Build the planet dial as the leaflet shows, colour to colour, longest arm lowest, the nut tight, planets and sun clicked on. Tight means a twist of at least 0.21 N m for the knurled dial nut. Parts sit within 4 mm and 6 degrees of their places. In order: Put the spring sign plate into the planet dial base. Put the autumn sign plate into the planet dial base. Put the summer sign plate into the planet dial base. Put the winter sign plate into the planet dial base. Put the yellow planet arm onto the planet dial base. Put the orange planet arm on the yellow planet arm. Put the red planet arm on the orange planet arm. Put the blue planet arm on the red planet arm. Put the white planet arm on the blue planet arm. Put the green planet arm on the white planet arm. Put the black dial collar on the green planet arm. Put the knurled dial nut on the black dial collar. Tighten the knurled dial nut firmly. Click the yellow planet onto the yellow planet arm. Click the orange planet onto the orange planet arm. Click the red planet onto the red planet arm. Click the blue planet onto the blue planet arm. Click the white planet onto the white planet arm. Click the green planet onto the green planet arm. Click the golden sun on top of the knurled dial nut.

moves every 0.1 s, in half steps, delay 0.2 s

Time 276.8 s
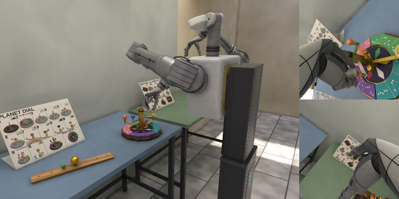C516 R580527664500600499420500560104t509490633i525612635m507613635r489613631e662536632 L496611588493592462599502485018t516468635i527434636m507434635r489454560e479516544

L500500500492502499500
L500500500492502499500
L502504499494500499500
L502508496
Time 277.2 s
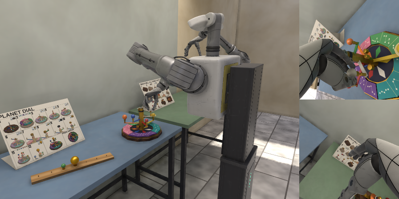C516 R580527664500600499420500560104t509490633i525612635m507613635r489613631e662536632 L496612589493590457599500485018t516468635i527434636m507434635r489454560e480517545

L500510497
L500510497
L500510497
L499508496
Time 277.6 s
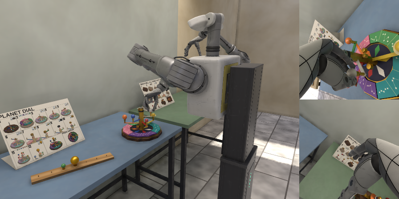C516 R580527664500600499420500560104t509490633i525612635m507613635r489613631e662536632 L496614588493590456599500485018t516468635i527434636m507434635r489454560e481519546

hold
hold
hold
L500500497t501491498
L500496497t501492498i499504499r500500501
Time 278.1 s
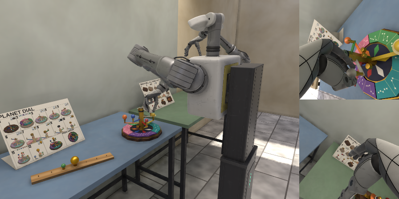C516 R580527664500600499420500560104t509490633i525612635m507613635r489613631e662536632 L496615588493590456599500485018t516468635i527434636m507434635r489454560e480520546

L499494498t501493498m500502499r500500502
L499492498r500501502
L500492497r500501502
Lt501493499r500501502
hold
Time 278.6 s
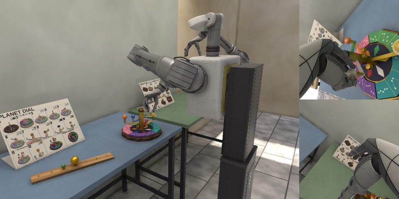C516 R580527664500600499420500560104t509490633i525612635m507613635r489613631e662536632 L496614588493590456599500485018t515468634i527434636m507434635r489454562e480519546

Lt501494499
L499496496t501496499i499503499m500501500
Lt500499500i500501500
Lt500500499i500499500m500499500
Lt500501500
Li500499500m500498500
L500498497t500501500i500499500m500498500
Lt500503500i500497500m500496500
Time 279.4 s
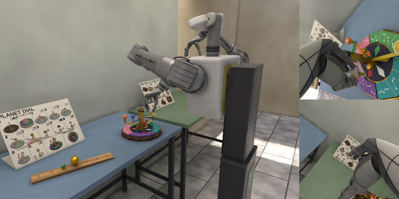C516 R580527664500600499420500560104t509490633i525612635m507613635r489613631e662536632 L495613588493590456599500485021t515470635i527432636m507433635r489455564e480519546

Lt499506499i500492499m500494500r500501502
Lt499507499i499490499m500492500r500501504
Lt499504499i499493499r500501505
Lt500501500i499497500r500501505
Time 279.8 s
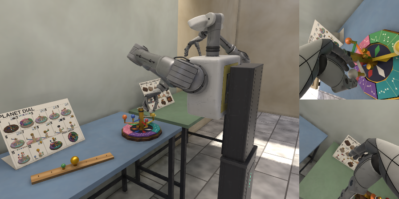C516 R580527664500600499420500560104t509490633i525612635m507613635r489613631e662536632 L495613588493590456599500485032t514475634i527426635m507427635r489456566e480519546

hold
L499492496i500501500r500500502
L490458488500494500500i500501500r500500501
L477426475500486500500
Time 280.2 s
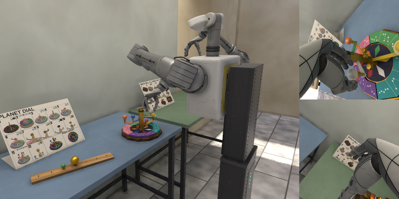C516 R580527664500600499420500560104t509490633i525612635m507613635r489613631e662536632 L495613588493590456599500485037t514476634i526423635m507423635r489457571e480519546

L456422448503482500500e463436455
L434436424503478500500e464418444
L419458409500476500500e456430435
L412476407500474500500e444458430
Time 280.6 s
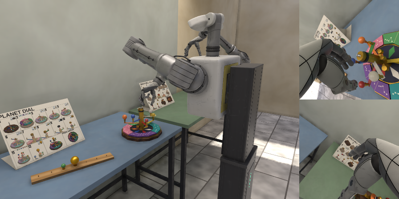C516 R580527664500600499420500560104t509490633i525612635m507613635r489613631e662536632 L487599579498591458600501497036t514476634i526423635m507423635r489457571e473505536

L411492405498474501500e439480426
L411500405498474501500e440490425
L412508404500472500500e443496422
L414512405500472500500
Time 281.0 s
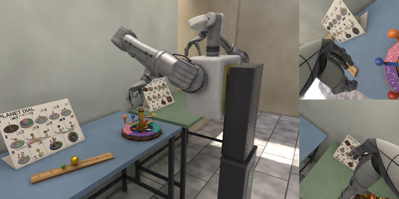C516 R580527664500600499420500560104t509490633i525612635m507613635r489613631e662537632 L466596557507591459598501518036t514476634i526423635m507423635r489457571e460498519

L414518405498472501500
L415522407500472503500
L416526406501472502500
L418528407501472502500
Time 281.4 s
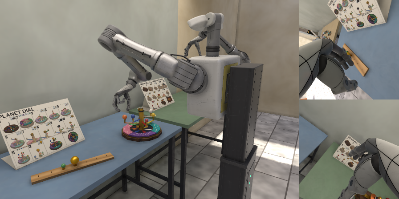C516 R580527664500600499420500560104t509490633i525612635m507613635r489613631e662537632 L450600540515591461593501536036t514476634i526423635m507423635r489457571e448499501

L419532409500470503500e462534423
L420534413500472503500e467536426
L419536412501472502500e475532432
L416536411503472503500e480528436
